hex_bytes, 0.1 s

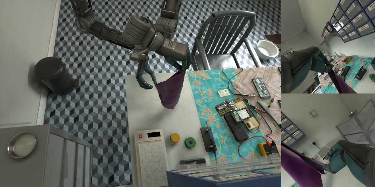R 111 707 367, 67 25 -69, -72 0 -70, 17, tips 15 32 124, 21 63 125, 4 64 125, -12 64 122. L 190 485 316, 52 84 -16, -80 54 28, 0, tips 14 -45 125, 22 -51 126, 2 -48 126, -12 -47 121. Base. Camera 859, 6 91 40, 100 -7 0

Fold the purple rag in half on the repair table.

8027FC846800800800CCD7FF7BE81180082480180081B802800800800800800800800800800FE9800800800800800800800800800800800800800800800
